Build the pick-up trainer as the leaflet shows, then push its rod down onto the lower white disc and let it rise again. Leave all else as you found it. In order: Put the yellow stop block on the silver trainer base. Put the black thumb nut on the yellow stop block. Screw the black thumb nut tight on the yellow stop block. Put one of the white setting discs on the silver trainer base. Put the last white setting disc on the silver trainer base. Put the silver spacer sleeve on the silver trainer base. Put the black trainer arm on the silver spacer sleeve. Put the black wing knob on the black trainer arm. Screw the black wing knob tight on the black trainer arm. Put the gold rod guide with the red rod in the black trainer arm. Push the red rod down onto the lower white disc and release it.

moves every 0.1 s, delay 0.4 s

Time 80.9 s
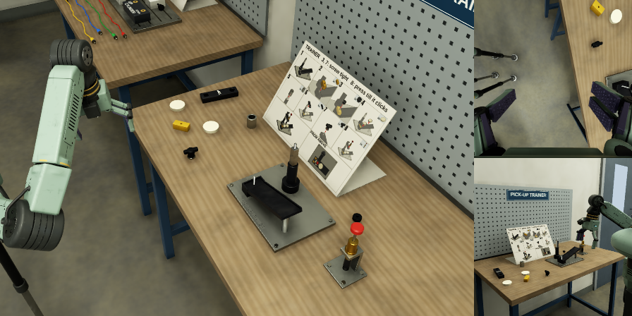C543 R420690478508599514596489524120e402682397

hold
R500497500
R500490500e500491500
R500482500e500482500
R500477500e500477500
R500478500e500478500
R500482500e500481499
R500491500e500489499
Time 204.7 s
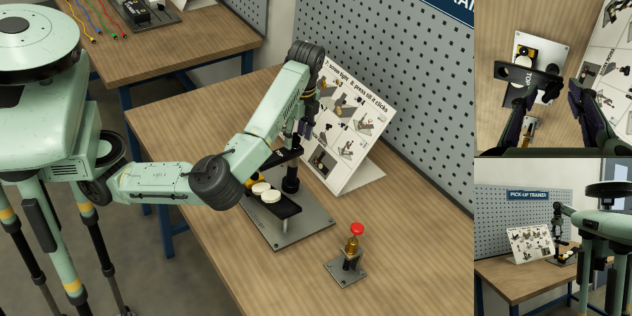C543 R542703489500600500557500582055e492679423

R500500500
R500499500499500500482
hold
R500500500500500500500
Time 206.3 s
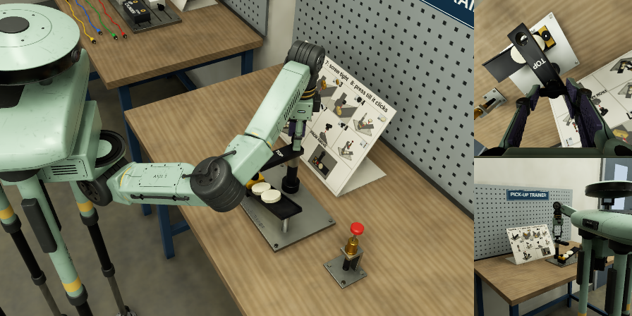C543 R543703489500600500508500600045e493679424

R500500501500557500500
R500500502501558500500
R500500502501558500500
R501500502500557500500
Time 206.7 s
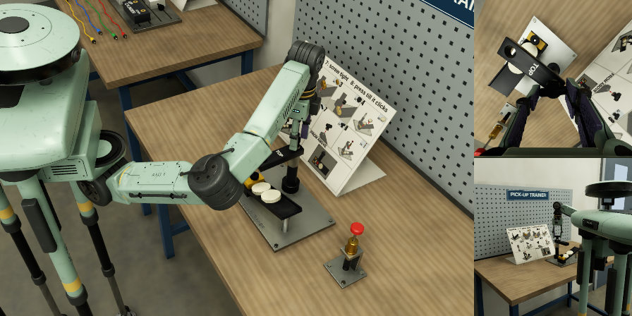C543 R542703489500600499556500583045e491676423

R501500502500558500500e495491501
R501500502501559500500
R502500502501559500500e501500501
R502500502501558500500e501501501
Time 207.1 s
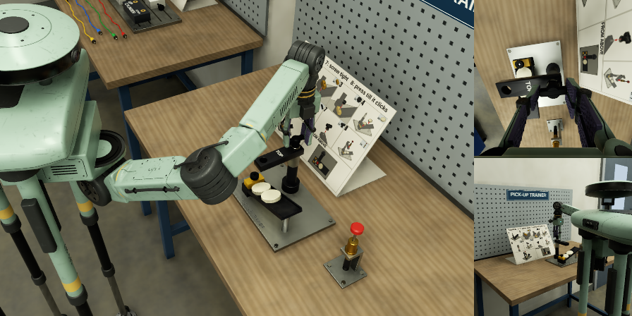C543 R542703488500600499599500516045e488670423

R502500502501559500500e503504501
R503500502501559500500
R503500502501558499500e501500501
R503500501501558499500e501500500
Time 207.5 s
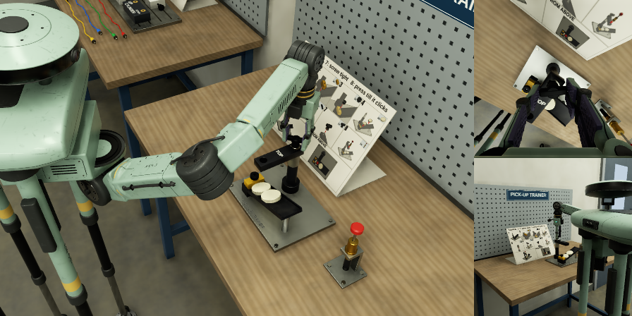C543 R542703489500600499579500438045e487669423

R503500501501558499500e502502500
R503500501500558499500e500500500
R503500500500559499500e501501500
R503500500500559499500e499499500
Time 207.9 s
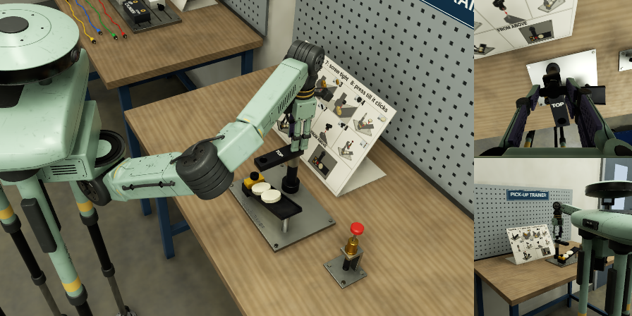C543 R542703489500600499507500400045e487669423

R503500500500558499500e500501500
R502500499500558499500e499500500
R502500499500559499500
R502500499500558500500e498496500
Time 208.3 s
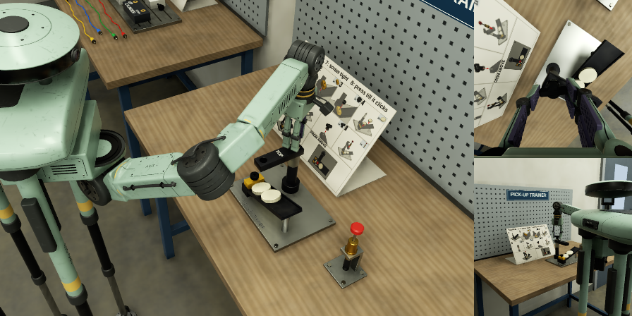C543 R542703489500600500432500427045e487669423

R502500499500556500515e499497500
R501500499500536500509
hold
hold
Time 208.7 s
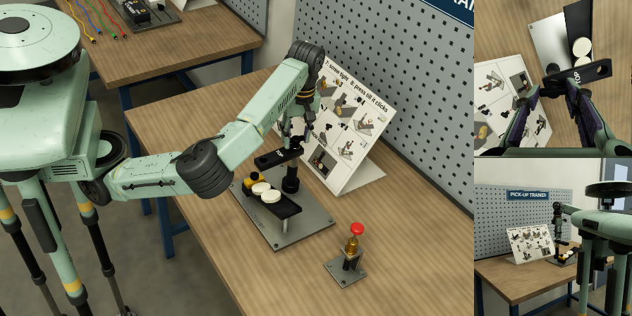C543 R542703489500600500400500501045e486668423

R500500500500496500500
R500500500500477500500
R500500500500457499500
R500501500500445500500
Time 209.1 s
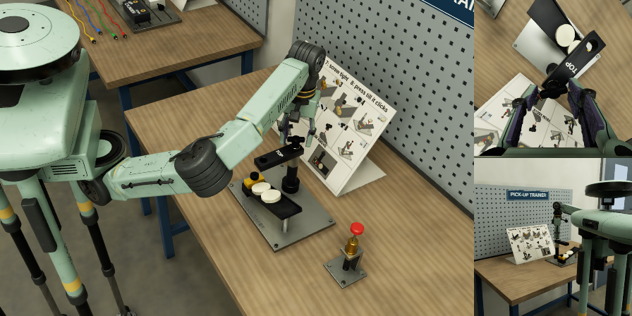C543 R542703489500600500405500532054e486667423

R500501500500443500500
R500500500500442500500e511518501
R500500500500443499500
R500500500500442499500
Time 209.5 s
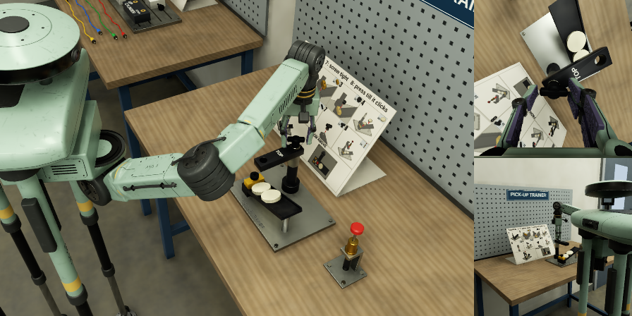C543 R542703489500600500402500482054e488671423

R500500500499442500500e504506502
R500500501499443500500e501500502
R500500500499443500500
R500500500500443500500e499499500
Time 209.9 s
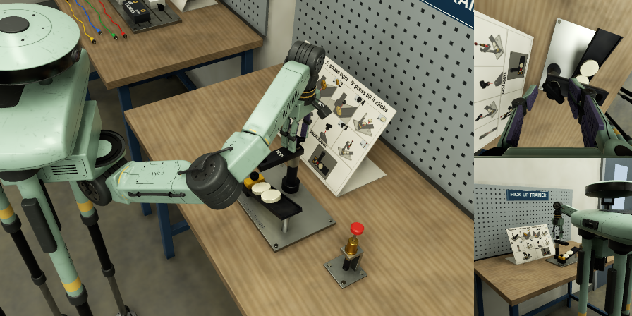C543 R543703489500600500447501415054e492678423

R500500500500443500500
R500500500500442500500e498498499
R500500500500443500500e499498499
R500500499500444500500
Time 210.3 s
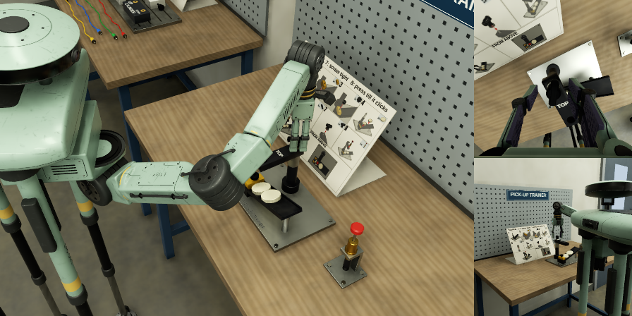C543 R542703489500600500525500403054e492678423

R500500500500442500500e499499499
R500501500500443500500
R500500500500442499500e501501500
R500500500500442500500e499499500
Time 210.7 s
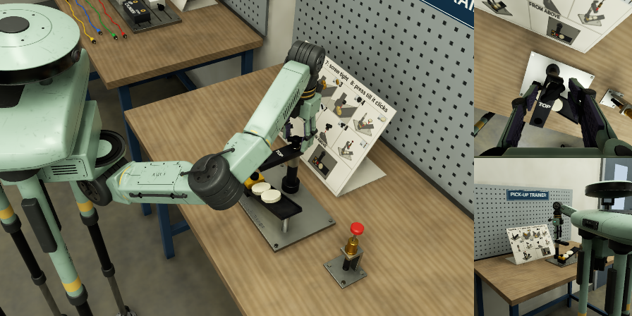C543 R542703489500600500588500453054e492678423

R500500500500443500500
R500499500500443500500e498497500
R500500500500443500500
R500500500499442499500e500500500
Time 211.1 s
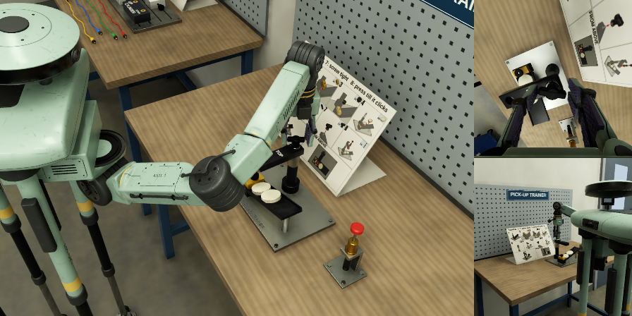C543 R542703489500600500595500532054e492678423

R500501501500447500500e499497500
R501500500500465500500
R500499499500486500500
hold
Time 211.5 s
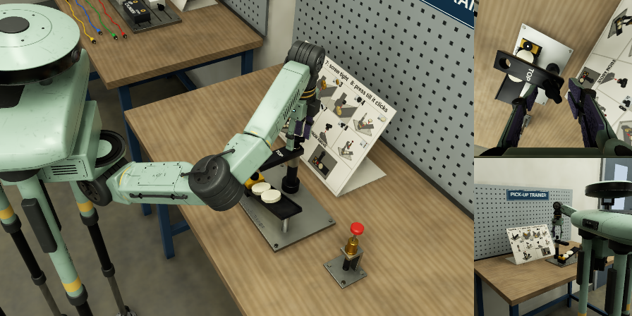C543 R542703489500600500541500591054e492679423

R500500500500500500461
hold
hold
hold
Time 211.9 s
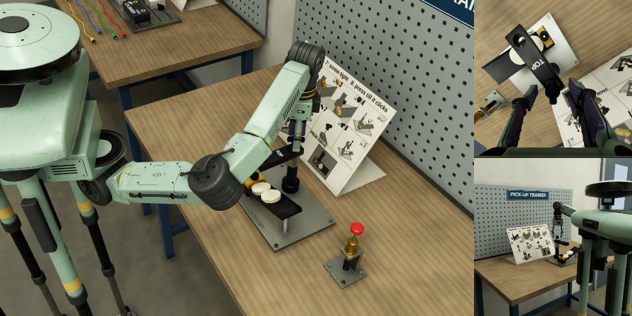C543 R542703489500600500511500599054e492678423

hold
hold
hold
hold
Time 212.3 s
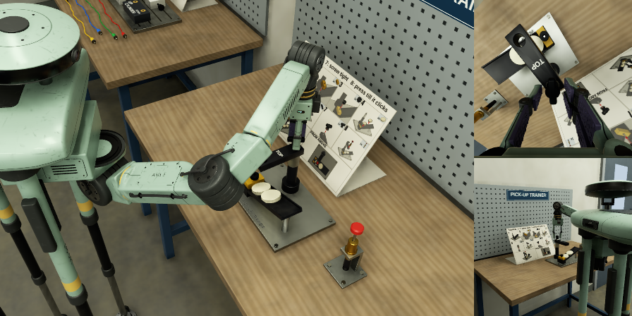C543 R543703489500600500511500599031e492678423

R500500501500500500491
hold
hold
hold
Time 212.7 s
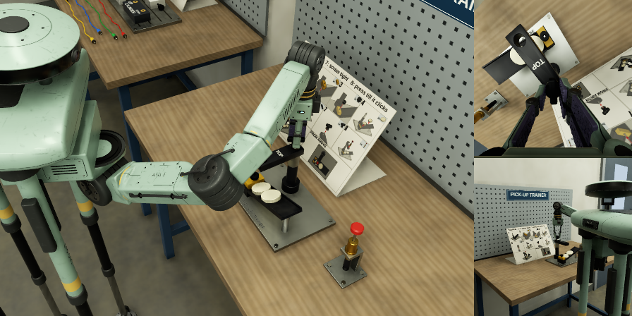C543 R543703489500600500511500599023e492678423

R500500501500523500500
R500500501500545500500
R500500501500556500500
R500500501500558500500
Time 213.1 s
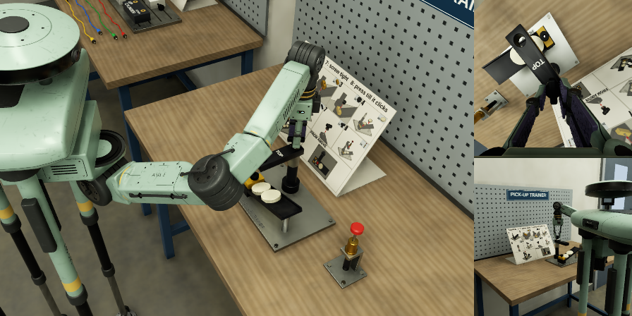C543 R543703489500600500511500599022e492678423

R500500502500557500500e489482501
R501500502500558500500
R501500502500558500500e496494501
R501500502500557500500e500500501
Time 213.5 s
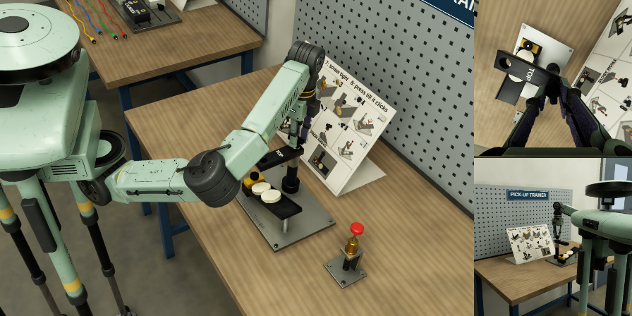C543 R542703488500600500574500568022e489673423

R501500502501557500500e503503501
R502500502501558500500e501500501
R502500502501559500500e502501501
R502500502501558500500e500500500
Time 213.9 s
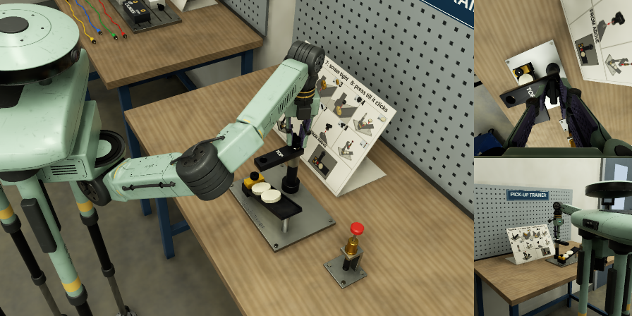C543 R542703488500600499600500493022e487669423

R502500502501559500500e502502501
R503500502501559499500
R503500501501558499500e501501500
R503500501501559499500
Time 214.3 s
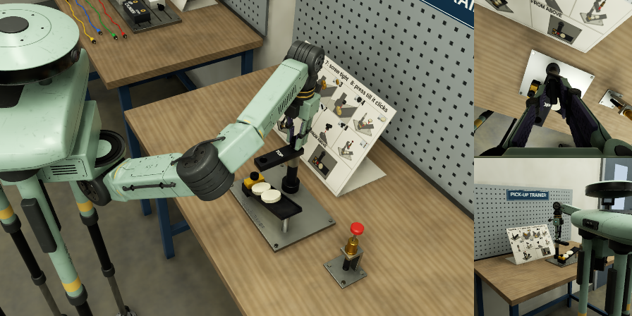C543 R542703489500600499563500422022e487669423

R503500501500559500500e502503500
R503500500500559500500e500500500
R503500500500558499500e502504500
R503500500500559499500
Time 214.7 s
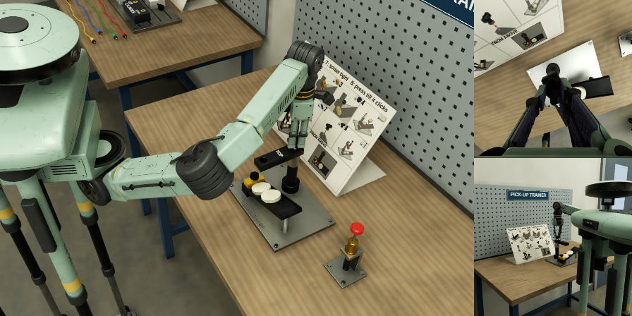C543 R542703489500600500487499401022e486669423

R502500500500558499500e501502500
R502500500500559499500
R502500499500558500500e495493500
R502500499500555500532
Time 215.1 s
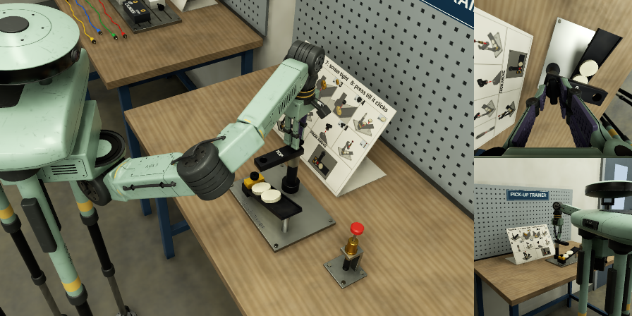C543 R542703489500600500418499443022e487669423

R501500499500534499500
R501500500500514499500
hold
R500500500
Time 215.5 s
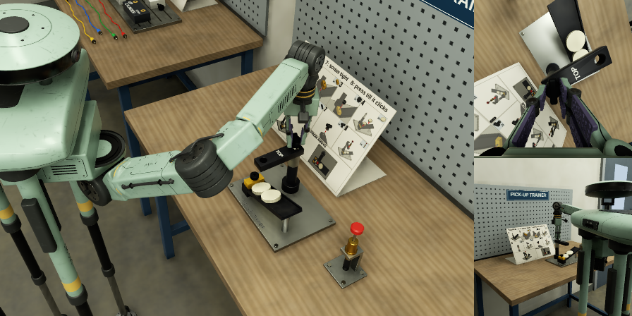C543 R542703489500600500402500520025e485666424

hold
R500500500501496500500
R500500500500477500500
R500500500500456500500
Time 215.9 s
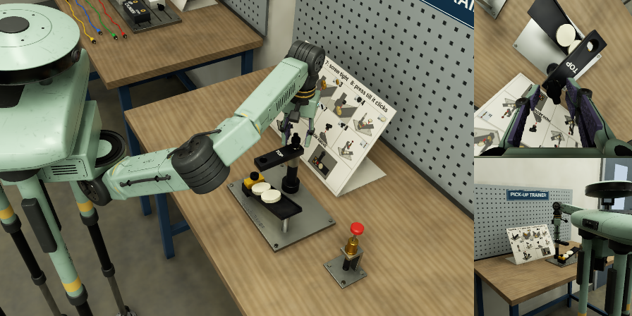C543 R543703489500600499405501532055e484665424

R500500500500444500500
R500500500500443500500
R500500500499442500500
R500500500499441500500e511518501
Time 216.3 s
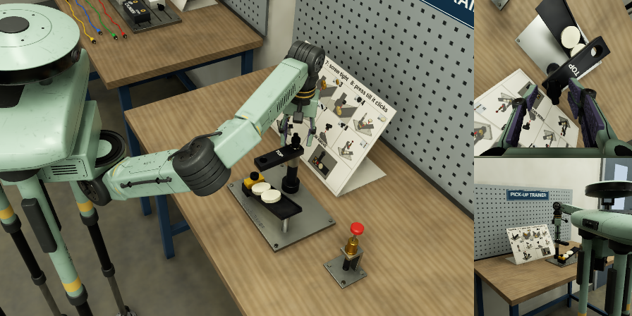C543 R542703489500600500400500500055e486668423

R500501500500442500500
R500501500500442500500
R500500500500441500500e504506501
R500500501500441500500e501501501
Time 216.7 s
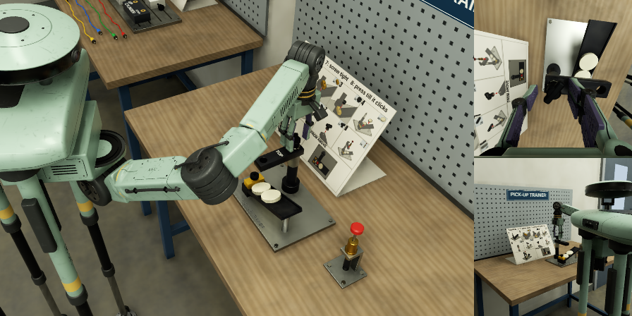C543 R543703489500600500432500427055e490674423

R500500500500443499500
R500500500500442499500e499499500
R500500500499443500500
R500500500499442500500e499498500
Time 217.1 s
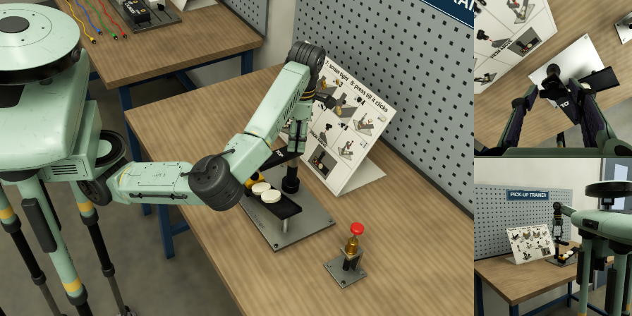C543 R543703489500600500509500400055e492678423

R500500500500442500500e499498499
R500500499500442500500
R500500500500441500500e500500500
R500501501500441500500
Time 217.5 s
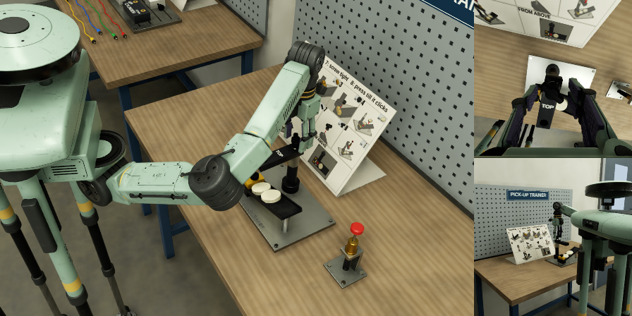C543 R543703489500600500580500440055e492678423

R500500500500442500500e498497500
R500500500500441500500e498498499
R500499499500441499500
R500499500500442500500e500499500
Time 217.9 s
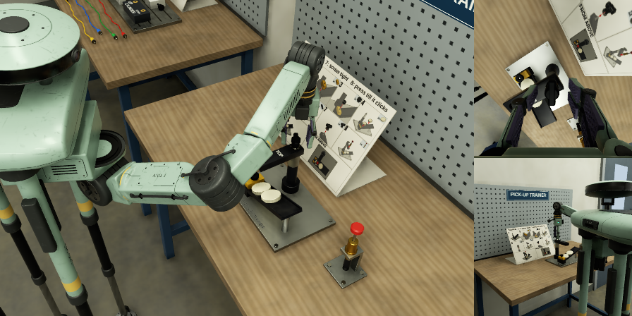C543 R543703489500600500598500517055e492678423

R500501500499442500500
R500500500499442500500e498497500
R500500500500442500500e498498499
R500499500500441500500
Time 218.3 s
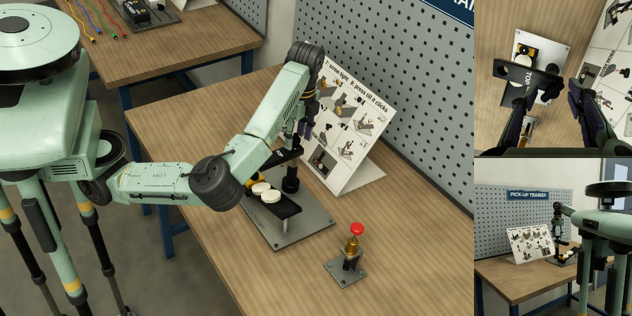C543 R543703489500600500553500585055e492679423

R500500500500442500500
R500501501500445500500
R500500500500466500500
R500500500500486500500
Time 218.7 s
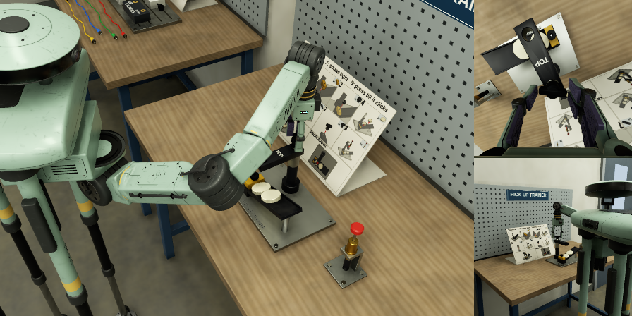C543 R542703489500600500474500597055e492678423

hold
R500500500500500500460
hold
hold
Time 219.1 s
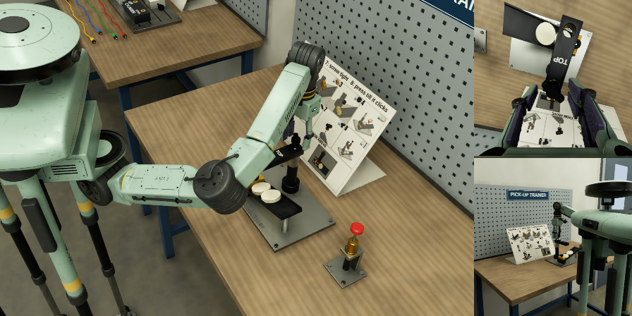C543 R543703489500600500428500570055e494682424

hold
hold
hold
hold
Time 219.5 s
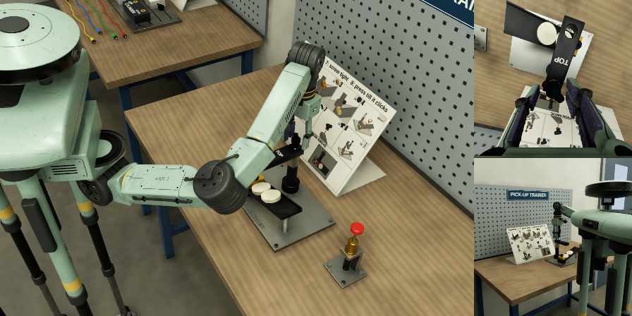C543 R542703489500600500428500570040e494682424

hold
hold
hold
hold
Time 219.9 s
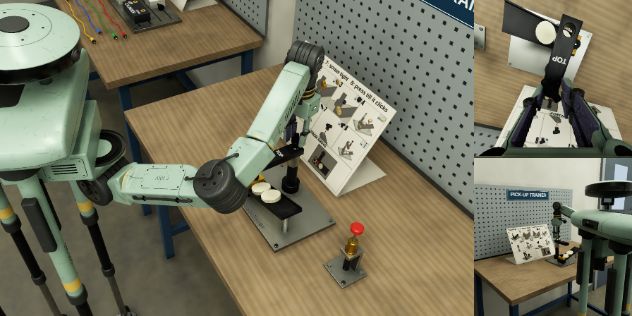C543 R542703489500600500428500570024e494682424

hold
R500500500500523500500
R500500500500546500500
R500500500500557500500
R500500500500557500500
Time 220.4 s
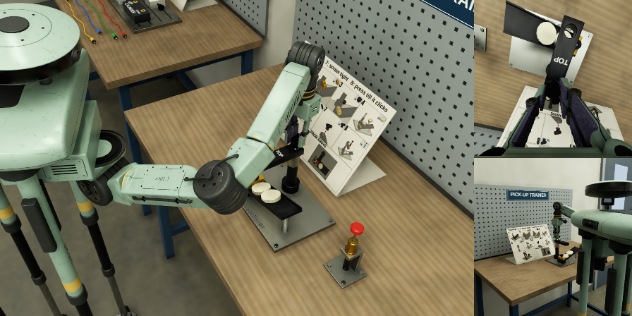C543 R542703489500600500428500570023e494682424

R500500500500558500500
R500500500500558500500e491483500
R500500501500558500500
R500500501500558500500
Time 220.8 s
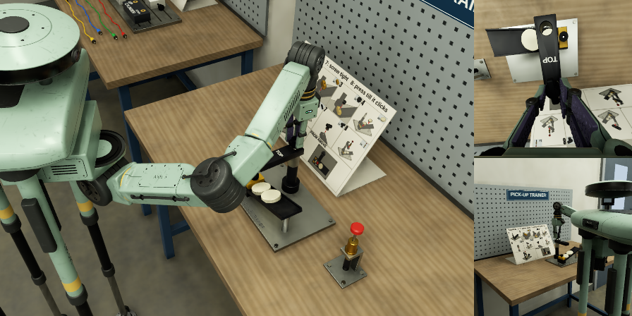C543 R543703489500600500482500598023e492678423

R500500501500557500500
R500500501500557500500e497493502
R501500502501558500500
R501500502501557500500e502502501
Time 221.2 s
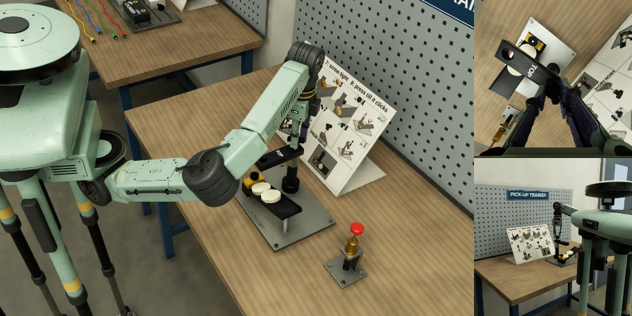C543 R542703489500600500560500580023e488671423

R501500502501558500500
R501500502501557500500e503504500
R502500502501557500500
R502500502501557500500e503504500
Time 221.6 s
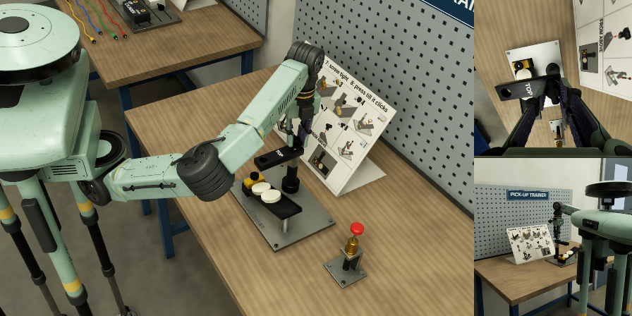C543 R542703488500600499599500510023e487669423

R502500502501557500500
R502500502501556500500e502504500
R503500501501558499500e501501500
R503500501501558499500e501502500
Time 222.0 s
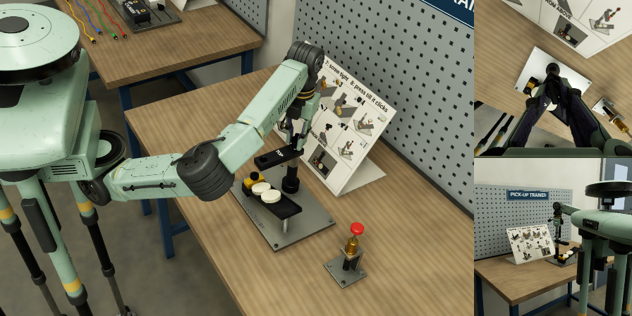C543 R542703489500600499575499434023e487669423

R503500501501557499500e499499500
R503500501501557499500e501501500
R503500500501558499500e500500499
R503500500500558499500e501502499
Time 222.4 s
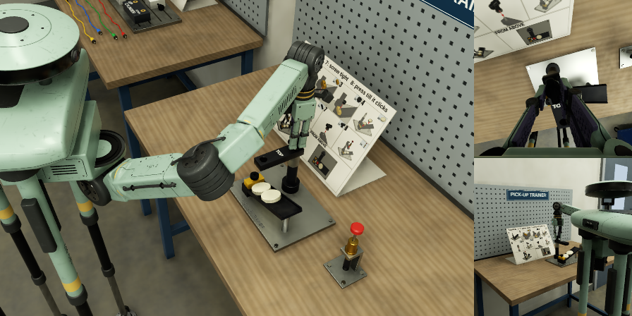C543 R542703489500600499503499400023e487669423

R502500500500558499500e500500500
R502500500500556499500e500500500
R502500500500537499500
hold
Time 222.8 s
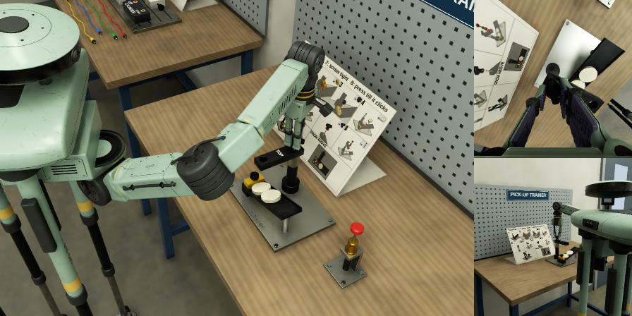C543 R542704489499600500430499429023e487669423

hold
hold
R502500500500504500532
hold
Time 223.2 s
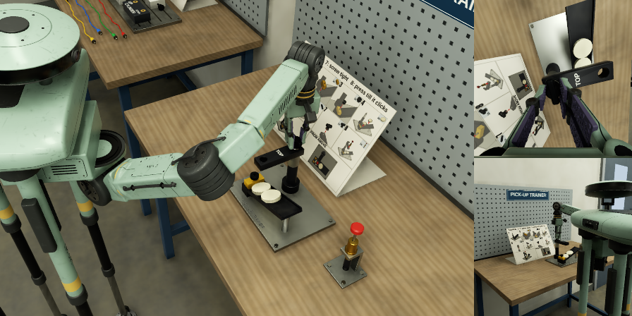C543 R542704489500600500402500480023e487669423

hold
hold
hold
hold
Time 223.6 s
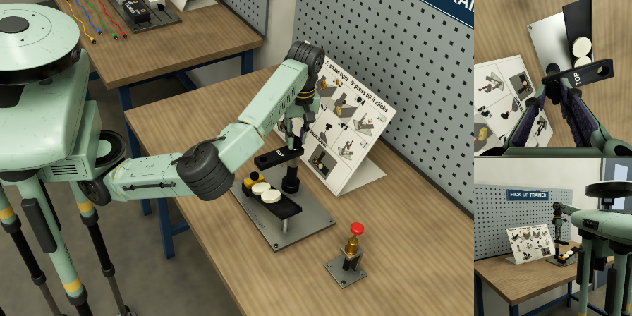C543 R542704489500600500402500482028e487669423

hold
hold
hold
hold
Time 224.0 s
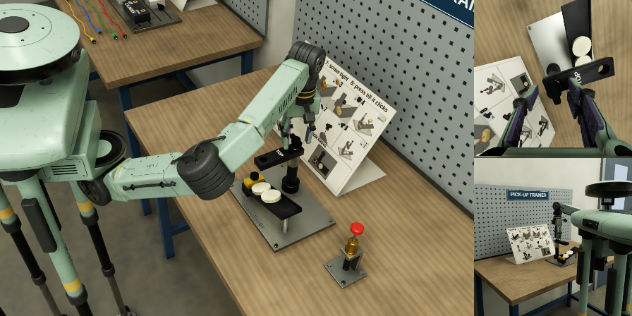C543 R543704489500600500401500483055e487669423

R500493499
R500486496499498499500
R500479486496492498500
R502479473492486498500
R504487459489480497500
R504499450487476495500
R505508445486473493500e481506466
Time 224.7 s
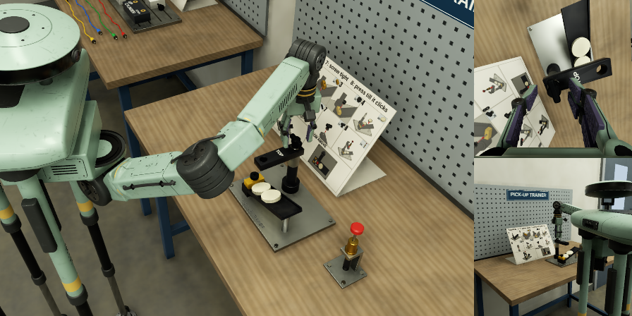C543 R543700488501600499402501481055e486667424

R506513444487473492500
R508516445488473491500
R508518446489474490500
R509519448490474488500
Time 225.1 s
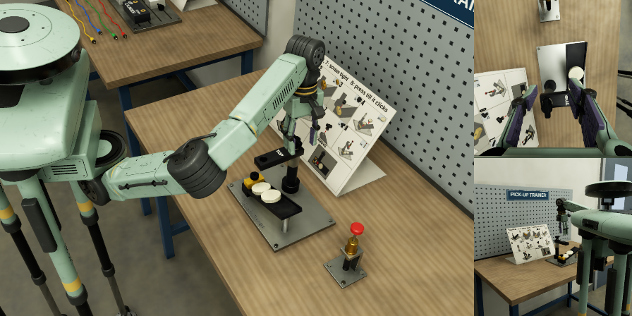C543 R544696471509598485412501453055e479666415

R511520448491473487500
R513522449492473487500
R515523454493474487500
R519522462495477488500
